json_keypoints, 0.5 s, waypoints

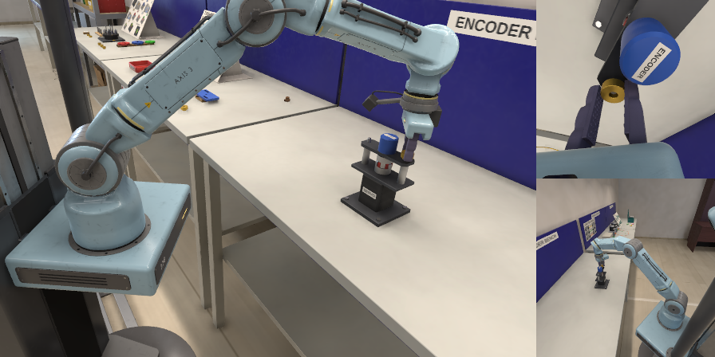R 681 95 169, 0 0 -100, 16 99 0, 25. Base. Camera 424 -626 497, -4 86 -50, 100 6 3
{"arm": {"points": [681.5, 95.2, 289.3, 677.8, 72.7, 169.4, 684.9, 116.9, 169.2]}, "base": [0.0, 0.0, 0.000]}

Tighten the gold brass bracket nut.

{"arm": {"points": [692.2, 86.7, 288.2, 682.9, 82.7, 168.2, 702.3, 88.9, 168.2]}}
